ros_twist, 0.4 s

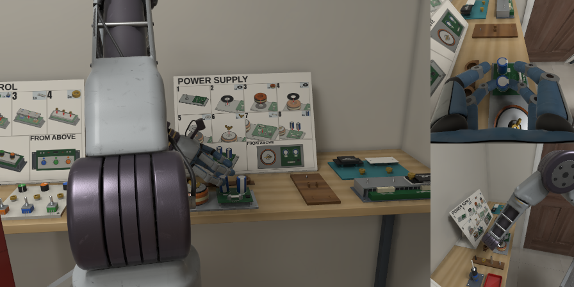R 822 182 71, 46 -69 -56, -83 -56 1, 40, tips 18 -28 147, 18 28 146, -18 17 145, -18 -16 145. Base. Camera -15 -300 476, 81 49 -32, 51 -86 -2

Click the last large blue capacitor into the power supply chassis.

twist: {linear: {x: 0.003, y: 0.001, z: 0.001}, angular: {x: 0.00, y: 0.00, z: 0.00}}
gripper: {position: 0.040}
thumb: {thumb_x: 0.000, thumb_y: 0.000, thumb_z: 0.000}
index: {index_x: 0.000, index_y: 0.000, index_z: 0.000}
middle: {middle_x: 0.000, middle_y: 0.000, middle_z: 0.000}
ring: {ring_x: 0.000, ring_y: 0.000, ring_z: 0.000}
cmd_vel: {linear: {x: 0.000, y: 0.000}, angular: {z: 0.000}}
